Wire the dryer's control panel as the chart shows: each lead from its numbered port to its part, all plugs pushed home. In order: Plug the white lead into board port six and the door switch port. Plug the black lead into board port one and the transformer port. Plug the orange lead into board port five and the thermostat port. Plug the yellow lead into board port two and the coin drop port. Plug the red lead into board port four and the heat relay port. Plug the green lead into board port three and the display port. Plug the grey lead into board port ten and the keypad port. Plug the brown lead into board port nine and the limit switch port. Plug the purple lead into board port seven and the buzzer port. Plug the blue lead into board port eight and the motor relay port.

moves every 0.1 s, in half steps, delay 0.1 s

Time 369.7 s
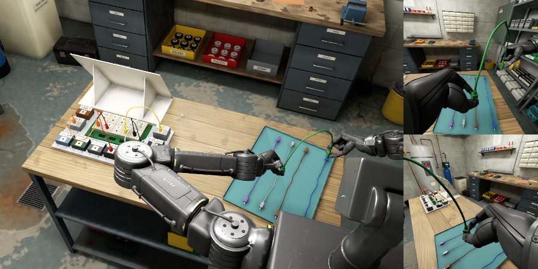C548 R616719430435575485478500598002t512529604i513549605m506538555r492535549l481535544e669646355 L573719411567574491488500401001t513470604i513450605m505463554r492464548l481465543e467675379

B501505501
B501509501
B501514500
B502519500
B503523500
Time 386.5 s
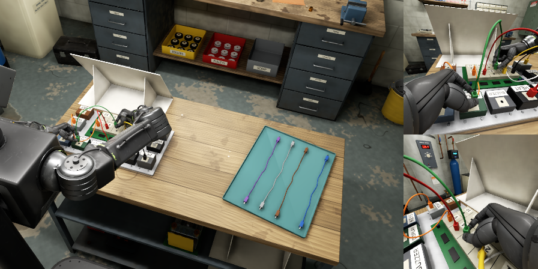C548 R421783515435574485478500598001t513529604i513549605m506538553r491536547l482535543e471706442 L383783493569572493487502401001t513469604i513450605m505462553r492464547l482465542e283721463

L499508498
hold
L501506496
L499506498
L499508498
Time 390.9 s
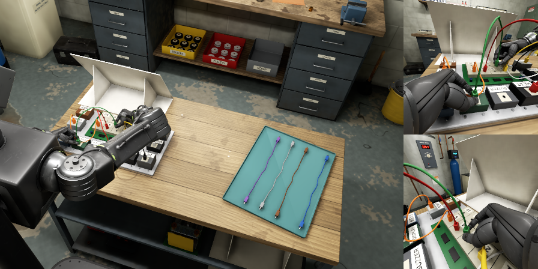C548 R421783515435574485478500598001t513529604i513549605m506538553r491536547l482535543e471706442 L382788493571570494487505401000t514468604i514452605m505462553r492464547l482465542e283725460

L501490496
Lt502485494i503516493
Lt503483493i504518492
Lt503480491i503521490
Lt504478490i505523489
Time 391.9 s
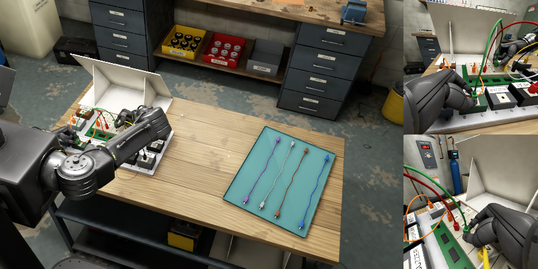C548 R421783515435574485478500598001t513529604i513549605m506538553r491536547l482535543e472706442 L383787493571570494487504401000t511468604i513453605m505462553r492464547l482465542e283725460

R503514495499500511500
R503514495499500511500
R501512496
R499508496
R499508496
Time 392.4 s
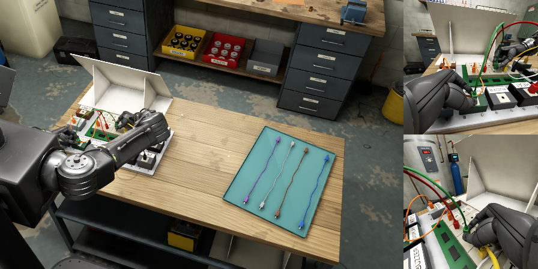C548 R422785515430570485478500598001t513529604i513549605m506538553r491536547l482535543e471710441 L383787493571570494487504401000t510468604i513453605m505462553r492464547l482465542e283725460

R499506496
R499506498
R499506498
R501508498
Rt501513495i503486494
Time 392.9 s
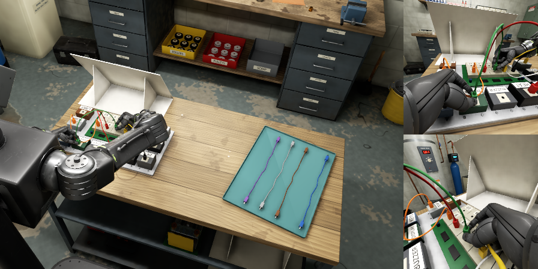C548 R421787515430570485478499598001t513529604i513549605m506538553r491536547l482535543e470712441 L383787493571570494487504401000t510468604i513453605m505462553r492464547l482465542e283725460

R501498498t501516494i503483493 L501498498
Rt501518493i503481492
hold
L499498498
Ri502481491
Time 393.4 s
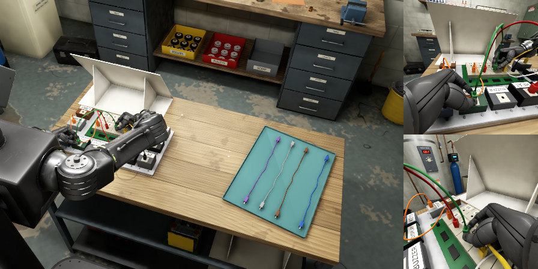C548 R421787515430570485478500598001t513529604i515548605m506538553r491536547l482535543e469712442 L383787493571570494487504401000t510468604i513453605m505462553r492464547l482465542e283725460

hold
Rt502520492i502480491
R499500496t502518494i502483493
R501502496t501511497i501489496l500501500
R500504494
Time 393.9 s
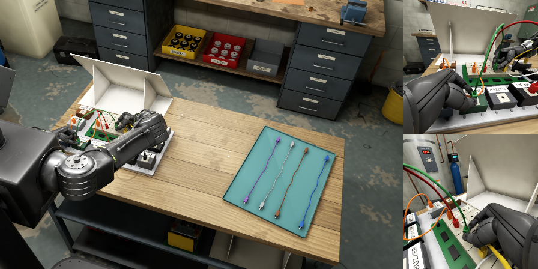C548 R421787515430570485478499598001t513529604i514548605m506538553r491536547l482535543e469712442 L383787493571570494487504401000t511468604i513453605m505462553r492464547l482465542e283725460

R500506494t501514495i502486494
R500508494t501517494i503484493
R498508494t502519493i504482492
R498510494t502521492i504480491
R498510494t502523490i504478489
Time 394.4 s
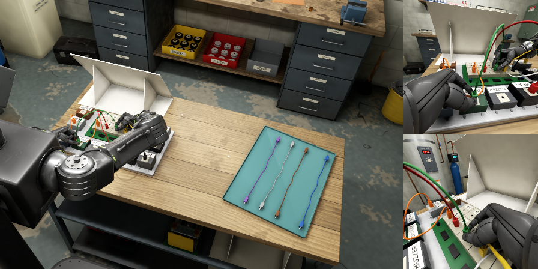C548 R421787514430570485478499598001t513529604i513548605m506538553r491536547l482536543e469713441 L383787493571570494487504401000t511468604i513453605m505462553r492464547l482465542e283725460

R500512494t502524490i504477489
R500512494i504477489
R500512494
R498512494
R499514496
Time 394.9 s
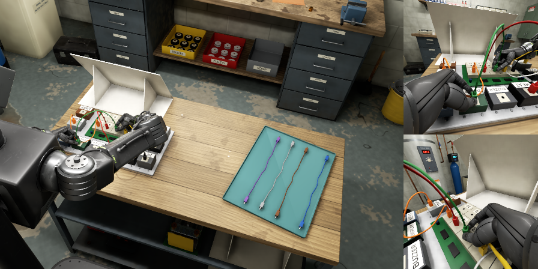C548 R422788514430570485478499598000t514530604i515548605m506538553r491536547l482536543e469714441 L383787493571570494487504401000t511468604i513453605m505462553r492464547l482465542e283725460

R499516496
hold
hold
hold
hold
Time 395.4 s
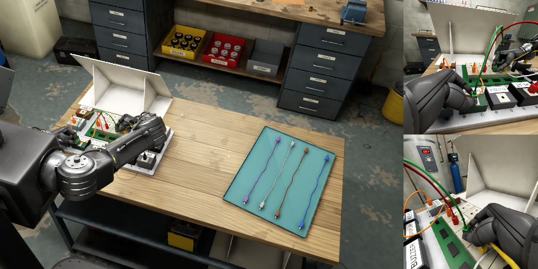C548 R422789514430570485478499598000t514530604i515548605m506538553r491536547l482536543e468715441 L383787493571570494487504401000t511468604i513453605m505462553r492464547l482465542e283725460

hold
R498506494
R498502494
R498498494
R498494494
R498492494
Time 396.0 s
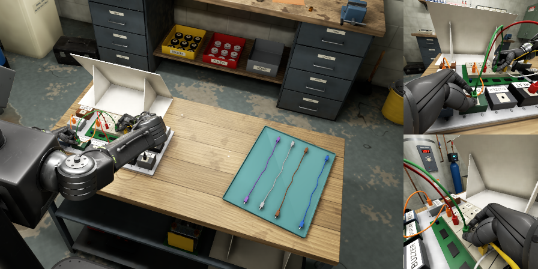C548 R422789514430570485478499598000t513530604i514548606m506538553r491536547l482536543e469714441 L383787493571570494487504401000t511468604i513453605m505462553r492464547l482465542e283725460

R498488494
hold
hold
hold
hold
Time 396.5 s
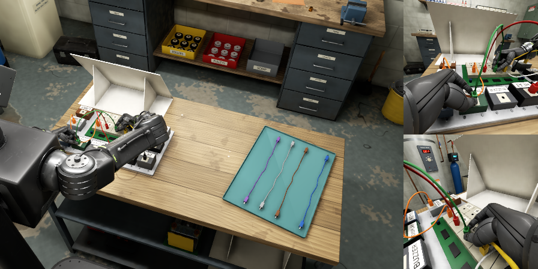C548 R421788514430570485478500598000t511531604i514549606m506538553r491536547l482536543e470713441 L383787493571570494487504401000t511468604i513453605m505462553r492464547l482465542e283725460

hold
hold
hold
R501498496
hold
hold
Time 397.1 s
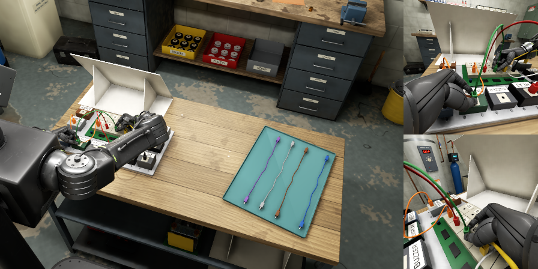C548 R421788514430570485478500598000t510531604i514549606m506538553r491536547l482536543e470713441 L383787493571570494487504401000t511468604i513453605m505462553r492464547l482465542e283725460

hold
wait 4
Li504522489
Rt504514494i502484493m500500502r500500501l500500501 Lt504486495i503514494m500500502r500501502l500500502
Rt503500499i500499498m500499504r501498505l501498504 Lt502501499i500500498m500501506r500501503l500501503
Rt502491500i499508499m499499508r500499505 Lt501510501i498491500m500503507r500502507l500501505
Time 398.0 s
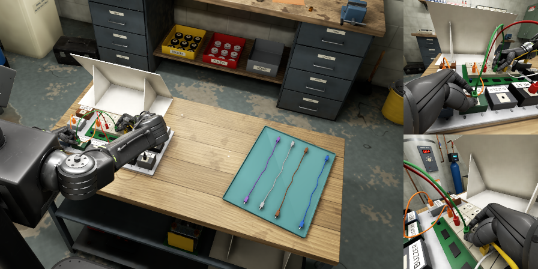C548 R421788514430570485478500598000t510531604i514549606m506537554r491536548l481536543e470713441 L383787493571570494487504401000t512468604i515452605m505462554r492464548l482465543e283725460

Rt502490501i499509500m500499505r500499504l501498505 Lt501511500i498490500m500501507r500501504l500501503
Rt502490501i499508500 Lt501510501i498490501
Rt501493500i499503500m500500502r500500502l500499503 Lt500504500i499496500r500501503l501501503
Lt500501500
Rt500498500i500499500r500500502l500500501 Li500501500r500500502l500500501
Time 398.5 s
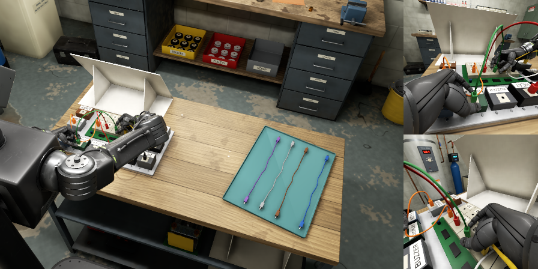C548 R421788514430570485478499598016t513519604i512558605m506536561r491535553l482533549e470713441 L383787493571570494487504401014t512479604i512441605m505464562r492466554l482467548e283725460

Rm500500502 Ll500500501
R501496498
R504492499t500501500r500499501 L499494496
R508484500t500502500 L495486497
R517472501t500503500 L487474500
R524458503 L479458500
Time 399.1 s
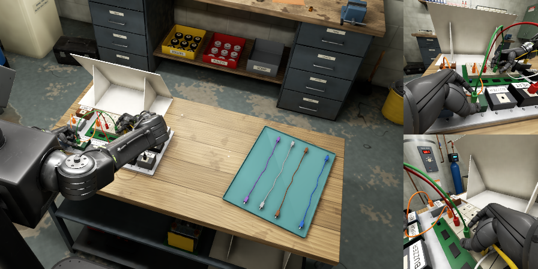C548 R422787514430570485478499598016t513518604i513558605m505536563r491534555l482533550e470713441 L382786493571570494487504401014t513479604i512442605m505464562r492466555l482467550e282724460

R528440504500506500500 L473440502501502502500
R530426503501514498500t499501500 L471426501500502506500
R530418501501520498500 L471418501501504510500
R529414498499526498500 L473414502502506512500
R529410491499530498500 L477414507502508512500e476426505
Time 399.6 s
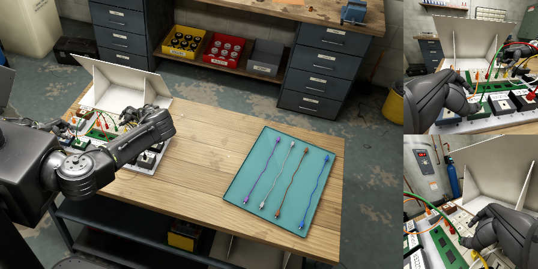C548 R427776515430570489484499599013t513521604i513558605m505536563r491534556l482533550e477703439 L377775493569572493487504401014t513479604i512442605m505464562r492466555l482467550e276715460

R529410485499532496500 L482414516502508514500
R530414476499532496500 L488416529500508515500
R531418470499534496500 L494420542501506516500
R532420467499534496500 L500426554501508516500
R534418469499534496500 L504432561503508516500
